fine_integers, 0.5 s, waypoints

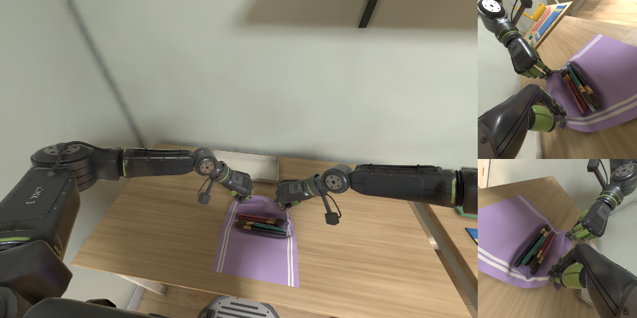R 439 -97 861, 13 -1 -99, 1 100 -1, 0, tips 15 41 126, 25 47 125, 6 50 127, -11 43 56, -22 42 51. L 446 57 861, 13 0 -99, -2 100 0, 0, tips 15 -40 125, 24 -48 125, 8 -50 126, -10 -43 56, -22 -42 51. Base. Camera 104 12 1429, 68 11 -72, 15 -99 0
43866,-9681,86125,159,30096,-91,0,1454,4105,12575,2496,4726,12473,557,5003,12689,-1050,4315,5582,-2184,4189,5096,44623,5651,86135,-358,30129,-44,0,1499,-3966,12515,2433,-4756,12485,827,-4994,12612,-1011,-4337,5567,-2201,-4208,5084,0,0,0

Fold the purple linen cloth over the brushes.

39371,-9636,87541,160,28167,95,0,1789,6807,11525,1972,3712,12039,489,3640,11907,-1065,4285,5583,-2107,4099,5164,40040,5683,87581,-351,28172,-132,0,1732,-6507,11442,1998,-3722,12014,504,-3883,11970,-1004,-4297,5563,-2161,-4198,5104,-5,20,3
